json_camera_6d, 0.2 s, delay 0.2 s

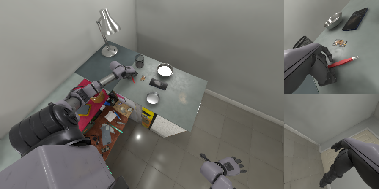R 520 429 625, 51 56 66, 82 -54 -18, 96, tips 15 -12 123, 26 105 124, 5 106 125, -16 106 122, -40 102 103. L -92 -157 931, 1 44 90, -81 53 -25, 12, tips 15 -28 109, 23 -65 109, 5 -44 74, -11 -40 66, -27 -38 59. Base. Camera 967, 0 -44 -90
{"right": {"position": [0.520, 0.429, 0.625], "rotation": [-0.251, -0.632, 0.733, 0.824, -0.537, -0.181], "gripper": 0.096, "thumb": [0.015, -0.012, 0.123], "index": [0.026, 0.105, 0.124], "middle": [0.005, 0.106, 0.125], "ring": [-0.016, 0.106, 0.122], "little": [-0.040, 0.102, 0.103]}, "left": {"position": [-0.092, -0.157, 0.931], "rotation": [0.585, 0.727, -0.359, -0.811, 0.531, -0.246], "gripper": 0.012, "thumb": [0.015, -0.028, 0.109], "index": [0.023, -0.065, 0.109], "middle": [0.005, -0.044, 0.074], "ring": [-0.011, -0.040, 0.066], "little": [-0.027, -0.038, 0.059]}, "base": [0.000, 0.000, 0.000]}

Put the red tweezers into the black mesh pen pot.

{"right": {"position": [0.520, 0.429, 0.625], "rotation": [-0.251, -0.632, 0.733, 0.824, -0.537, -0.181], "gripper": 0.096, "thumb": [0.015, -0.012, 0.123], "index": [0.026, 0.105, 0.124], "middle": [0.005, 0.106, 0.125], "ring": [-0.016, 0.106, 0.122], "little": [-0.040, 0.102, 0.103]}, "left": {"position": [-0.093, -0.155, 0.935], "rotation": [0.585, 0.727, -0.359, -0.811, 0.531, -0.246], "gripper": 0.011, "thumb": [0.015, -0.028, 0.109], "index": [0.022, -0.065, 0.109], "middle": [0.005, -0.044, 0.074], "ring": [-0.012, -0.041, 0.065], "little": [-0.027, -0.038, 0.058]}, "base": [0.000, 0.000, 0.000]}
